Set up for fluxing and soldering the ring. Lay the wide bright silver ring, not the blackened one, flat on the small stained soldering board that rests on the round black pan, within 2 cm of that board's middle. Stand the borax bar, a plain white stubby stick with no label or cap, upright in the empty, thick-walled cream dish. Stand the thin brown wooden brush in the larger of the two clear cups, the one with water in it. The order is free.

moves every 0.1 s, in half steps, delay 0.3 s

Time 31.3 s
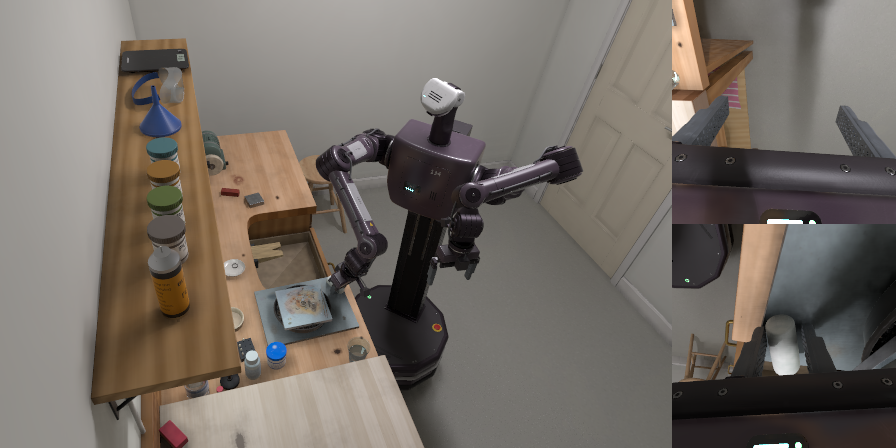C541 R523812521478594526422499437033e513708561 L601755485500600500597500524110e667673523

R501498503500500500495
hold
R499496504500500500495e505496496
R499484504e510480499
R499470502500500500504e515468503
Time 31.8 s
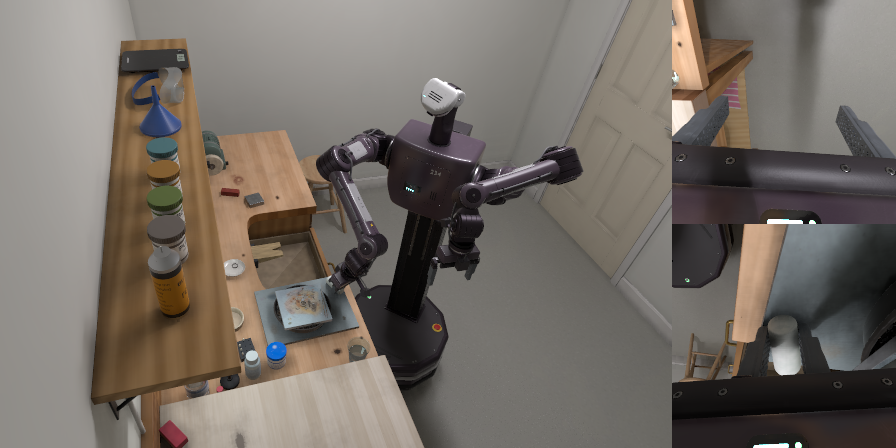C541 R523812521478594527422500437028e513708561 L601756485500600500597500524110e667673523

R501456503e516464505
R501446503e512460510
R499446504e517458511
R499454504e515466510
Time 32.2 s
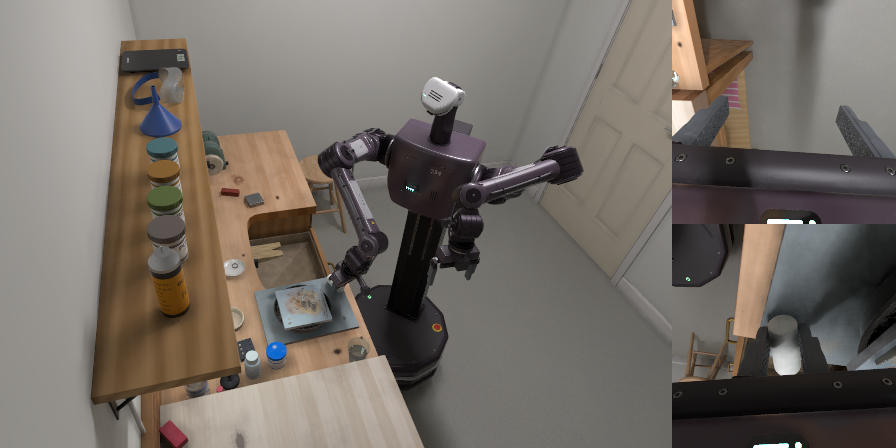C541 R522809521478594527422500437028e515704562 L601756485500600500597500524110e667672522

R501472503500500500500
R501490503
hold
hold
